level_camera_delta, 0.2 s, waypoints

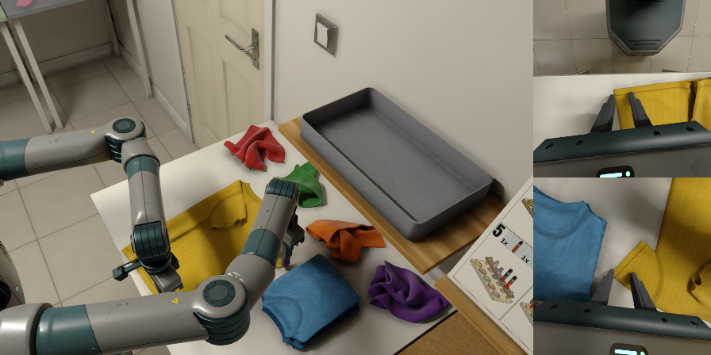R 38 1090 730, 0 100 0, -64 0 77, 38. L -251 1089 599, 0 100 0, -64 -1 77, 32. Base. Camera 1115, 0 73 69, 100 0 0

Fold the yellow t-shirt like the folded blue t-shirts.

R499507500500500500500 L500506498500500499500 B500500500
